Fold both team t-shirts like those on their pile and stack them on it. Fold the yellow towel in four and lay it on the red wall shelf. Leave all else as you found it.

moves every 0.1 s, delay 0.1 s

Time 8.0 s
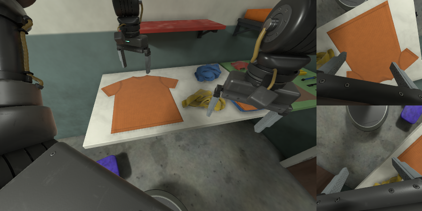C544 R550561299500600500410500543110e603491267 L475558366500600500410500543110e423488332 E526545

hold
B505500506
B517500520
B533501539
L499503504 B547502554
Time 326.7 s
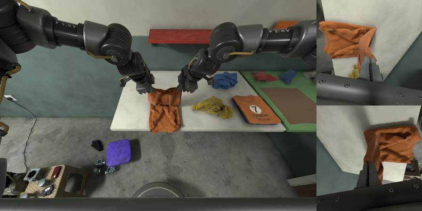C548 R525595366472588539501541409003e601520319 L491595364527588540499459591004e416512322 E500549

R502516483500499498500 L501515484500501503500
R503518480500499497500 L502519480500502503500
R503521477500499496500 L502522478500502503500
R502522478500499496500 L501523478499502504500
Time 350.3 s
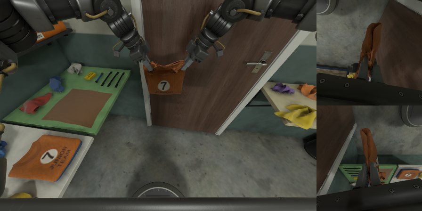C548 R528571376456589514500515401006e598509316 L491571376544589514500485599008e415512323 E500549

L498501502 B504500531
R498501501500499500500 L497501501 B505500540
R498499499 B506500547
R498499499 B508500554
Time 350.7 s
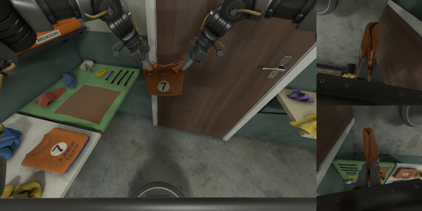C548 R528572376456589513500515401006e598509316 L490572376544589513499485599008e415511321 E500549

B509500560
L499500501 B509500566
R499500500 B510501573
R498499499 B511501577
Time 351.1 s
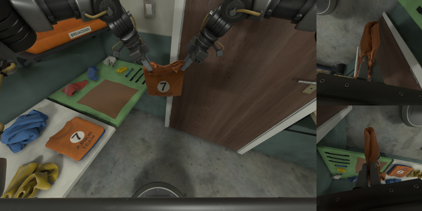C548 R528572376456589513501515401006e600509313 L490572376544589513500485599008e417511323 E500549

L498499499 B511501580
B511501584
B512501586
B513501588
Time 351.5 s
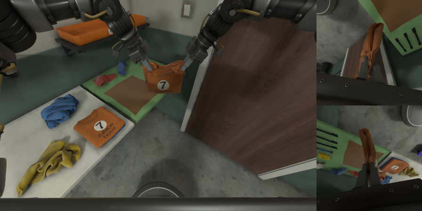C548 R527572376456589513501515401006e600509313 L490572376544589513500485599008e418511324 E500549

L499500499 B513501589
L499500499500499500500 B512501590
R499499499 B512501589
B512501589
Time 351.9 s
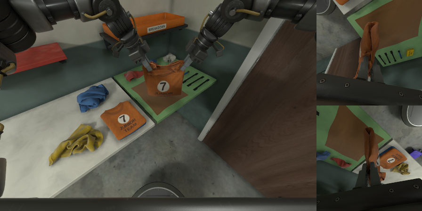C548 R527572376456589513501515401006e600509312 L490572376544589513499485599007e418511323 E500549

B512501586
B512501582
B511501579
B510501575
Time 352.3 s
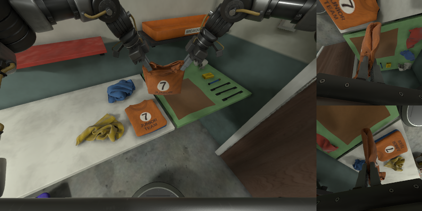C548 R527572376456589513501515401006e600509313 L490572376544589514499485599007e417512323 E500549

B510501569
B509501563
L501499500 B508501558
B507501551
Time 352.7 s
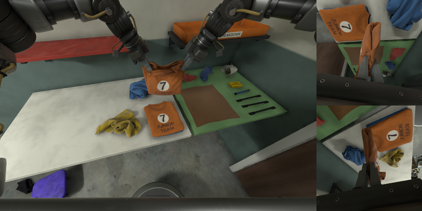C548 R527572376456589513501515401006e600509314 L490572376544589514499485599007e417512323 E500549

R501499499 L501499499 B507500544
L501500499 B505500535
R502500499 B504500529
R502500499 L502499499 B503500520
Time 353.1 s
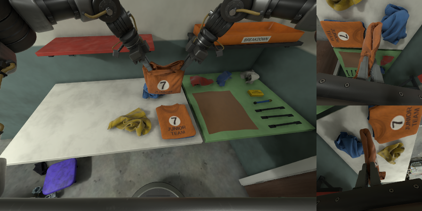C548 R528572376456589513501515401006e599509315 L490572376544589514499485599007e416511322 E500549

B502500512
R502499499 L502499500
hold
hold
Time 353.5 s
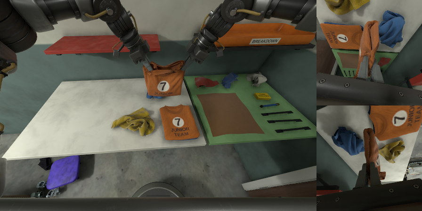C548 R528572376456589513501515401006e598509316 L491572376544589514499485599007e415511322 E500549

L500500499500501500500
hold
hold
R500500500
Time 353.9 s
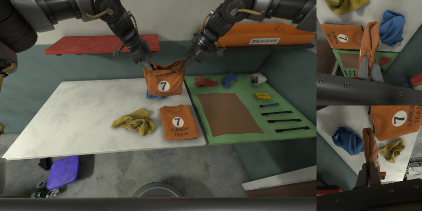C548 R528571376456589514501515401006e598509316 L491572376544589513500485599007e415511322 E500549

hold
hold
hold
hold
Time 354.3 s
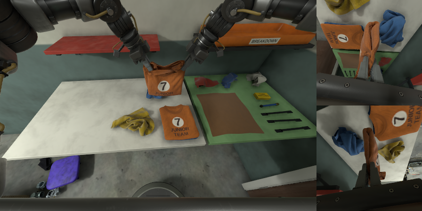C548 R528572376456589514501515401006e598509316 L491572376544589513500485599007e415512322 E500549

hold
hold
hold
hold
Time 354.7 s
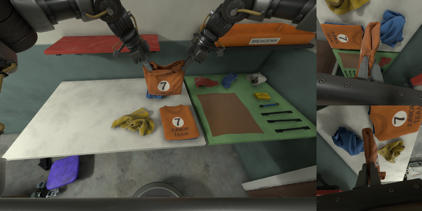C548 R528572376456589514501515401006e598509316 L491572376544589513500485599007e415511322 E500549

hold
hold
hold
hold
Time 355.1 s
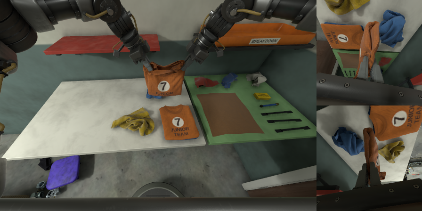C548 R528572376456589514501515401006e598509316 L491572376544589513500485599007e415511322 E500549

hold
hold
hold
R502500495 L502500493
R505500489500499500500 L505501486500499500500
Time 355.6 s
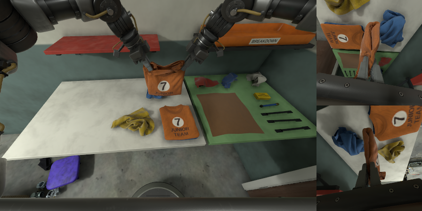C548 R528572376456589514501515401006e598509316 L491572376544589513500485599007e415511322 E500549

R508500482499498500500 L508501478499498500500
R510500478499497500500 L510501474499497500500
R511501475498497500500 L510501471499497500500
R511501475498497500500 L509501470499497500500
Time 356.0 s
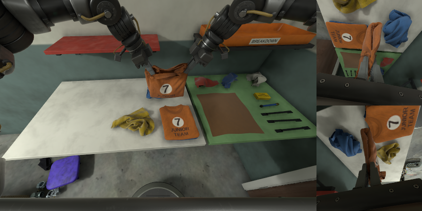C548 R531572369456589512503515401006e603510314 L494572367543589514497486599007e413512321 E500549

R509501475 L510501471499498500500
R508501475499497500500 L511502471498498500500
R509501474499497500500 L512503471498497500500
R512502473498497500500 L512502471498497500500e502496499
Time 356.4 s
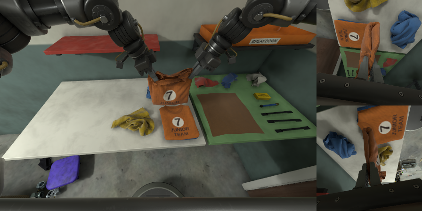C548 R535572359456589509506513401006e611510310 L498573356543589514494488599007e411512321 E500549

R512503473498497499500 L511501470499497500500
R511504472498497499500e517500487 L510500470499497500500
R510504473498497500500e516500487 L510501470498498500500
R510503473498498500500 L509503471
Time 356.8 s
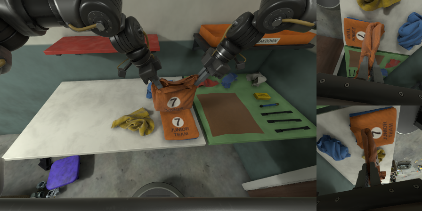C548 R539574349456590506510511401006e618511305 L502574344542589514490489599007e412511321 E500549

R510503472 L509504471498499500500
R511504470498499500500 L509505471498499500500
R511505470 L508504471498500500500
R511505471497500500500 L508504471498500499500
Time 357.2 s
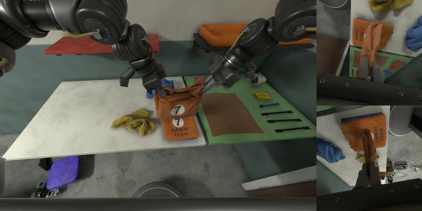C548 R543575338456590503511509401006e625512300 L505575333542590513488491599007e414510321 E500549

R509506472 L509504472498500499500
R508507473497500499500 L509506473498500500500
R508509472497499499500 L509508474497500500500e512497501
R508510473 L509509475497500500500
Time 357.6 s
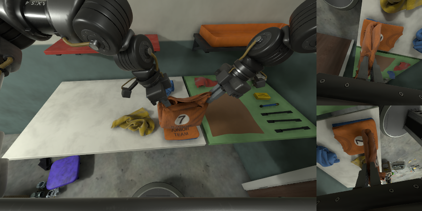C548 R547578327456590501511506401006e631515295 L509578322543590511489494599007e418510322 E500549

R506512479497499500500 L506511479497500500500
R504514486497500500500 L503515484497501500500
R501515492497500500500e502505500 L500517491497500499500
R499515496498500500500 L499517496
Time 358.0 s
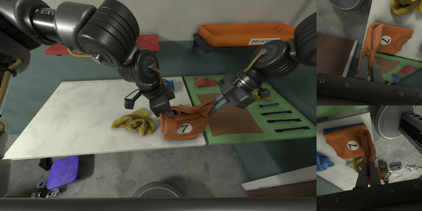C548 R549583319457590498511503401006e635518292 L511583315543590507489497599007e422511323 E500549

R499512498498500500500 L499513498
R500509499 L500509498499500500500
R501505500499500500500
hold
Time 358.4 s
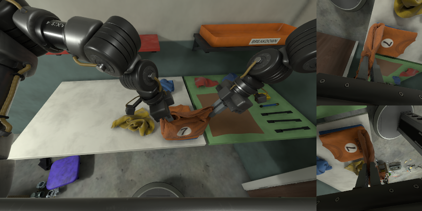C548 R549588318457590496511501401006e635520292 L511587314543590505489499599007e422515325 E500549

hold
L500500500
hold
R500499499
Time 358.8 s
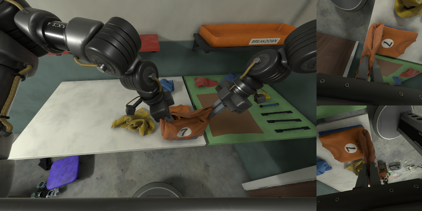C548 R549588319457590495511500401006e635520293 L511588314543590505489500599007e422516325 E500549

hold
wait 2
R501502500 L500502500499500500500
R502505501499500499500 L502505500
R503508502 L503508502498500500500
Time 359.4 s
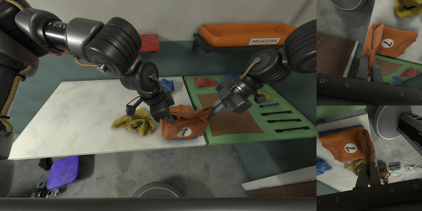C548 R549588318457590495511500401006e635520293 L511588314543590505489500599007e423516325 E500549

R502510504498499500500 L503510504
R502510507497499500500 L501510507497500499500
R501509511497500500500 L500508510497500499500
R500505516497500499500 L498506515497500500500
